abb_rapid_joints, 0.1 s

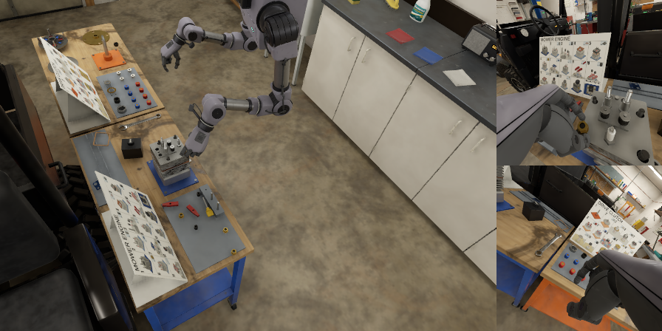R joints -16 5 125 10 -73 -7, 380 -269 158, -1 0 -100, 98 17 -1, 19, tips 15 22 124, 23 71 125, 5 43 74, -11 40 66, -27 37 60. L joints -14 0 119 -17 -70 68, 414 306 172, 31 -29 -91, -53 -84 9, 13, tips 15 -27 124, 22 -66 126, 5 -43 74, -11 -40 66, -27 -37 59. Torso joints 630. Base. Camera 526 1228 1256, -25 -57 -78, -95 29 9
T_ROB_R: MoveAbsJ [-16.0,5.0,125.2,9.6,-72.7,-6.9], vmax, fine, tool0;
T_ROB_R: g_MoveTo 19.5;
T_ROB_R: Set_thumb [15.1,22.4,124.3];
T_ROB_R: Set_index [22.6,70.5,125.4];
T_ROB_R: Set_middle [5.0,43.3,74.2];
T_ROB_R: Set_ring [-11.3,40.1,66.0];
T_ROB_R: Set_little [-27.0,37.5,60.0];
T_ROB_L: MoveAbsJ [-14.1,-0.3,119.3,-17.0,-70.0,67.8], vmax, fine, tool0;
T_ROB_L: g_MoveTo 12.6;
T_ROB_L: Set_thumb [15.0,-26.9,124.1];
T_ROB_L: Set_index [22.1,-65.8,125.7];
T_ROB_L: Set_middle [5.0,-43.3,73.8];
T_ROB_L: Set_ring [-11.3,-40.2,65.9];
T_ROB_L: Set_little [-27.0,-37.5,59.4];
Set_torso [629.5];
Set_base [0.0,0.0,0.0];

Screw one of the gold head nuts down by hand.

T_ROB_R: Set_thumb [14.8,22.5,123.7];
T_ROB_R: Set_index [22.1,70.7,125.4];
T_ROB_R: Set_middle [5.0,43.2,73.6];
T_ROB_R: Set_ring [-11.3,40.1,65.4];
T_ROB_R: Set_little [-27.1,37.7,60.3];
T_ROB_L: MoveAbsJ [-14.1,-0.2,119.1,-16.9,-69.9,67.7], vmax, fine, tool0;
T_ROB_L: g_MoveTo 12.9;
T_ROB_L: Set_thumb [15.1,-27.3,124.4];
T_ROB_L: Set_index [22.0,-64.9,125.7];
T_ROB_L: Set_middle [5.0,-43.3,73.9];
T_ROB_L: Set_ring [-11.5,-40.5,65.8];
T_ROB_L: Set_little [-27.2,-37.4,59.5];
Set_base [0.0,-0.2,0.0];
